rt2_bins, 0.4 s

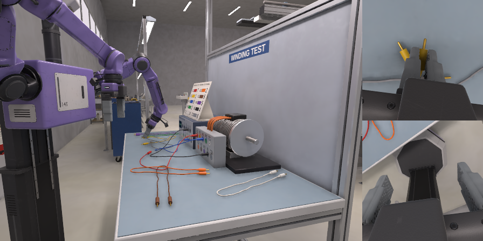R 350 -77 259, 0 0 -100, 0 -100 0, 94. L 279 488 57, -50 -6 -86, -13 99 0, 11. Base. Camera 708 -796 351, -14 98 -14, 99 14 -1

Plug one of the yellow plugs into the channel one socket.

0 128 128 128 128 128 128 0 139 138 133 128 134 68 255 128 128 128
